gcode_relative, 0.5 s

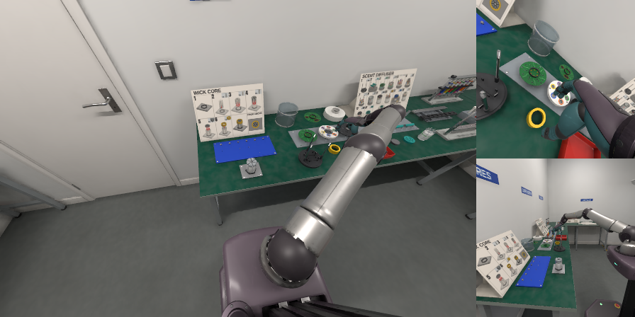R 566 -521 912, -1 0 -100, 99 14 -1, 76, tips 15 1 124, 23 93 126, 6 93 125, -10 40 66, -22 39 60. Base. Head -9 52. Camera 17 139 1517, 61 -9 -79, -15 -99 0

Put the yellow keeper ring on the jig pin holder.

G91 G1 X0.0 Y-0.6 Z-39.8 A0.0 B0.0 C0.0 S76.2
